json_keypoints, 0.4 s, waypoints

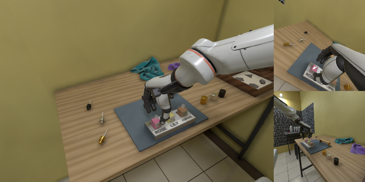R 486 105 94, 0 0 -100, 100 5 0, 52, tips 21 30 177, 34 103 178, 9 103 178, -14 57 94, -30 56 84. Camera 112 348 513, 75 -33 -58, -42 -91 -3
{"arm": {"points": [486.2, 105.4, 214.0, 449.8, 103.5, 94.1, 521.9, 107.2, 93.9], "thumb": [21.2, 29.5, 176.8], "index": [33.9, 103.0, 178.4], "middle": [8.8, 103.1, 178.0], "ring": [-13.7, 56.9, 94.1], "little": [-30.2, 55.6, 84.3]}}

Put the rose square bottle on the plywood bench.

{"arm": {"points": [484.9, 106.2, 188.5, 451.1, 104.4, 68.6, 518.2, 107.9, 68.4], "thumb": [21.2, 31.0, 176.8], "index": [33.9, 100.2, 178.4], "middle": [8.7, 101.5, 178.0], "ring": [-14.7, 56.9, 94.1], "little": [-30.2, 55.6, 85.2]}}
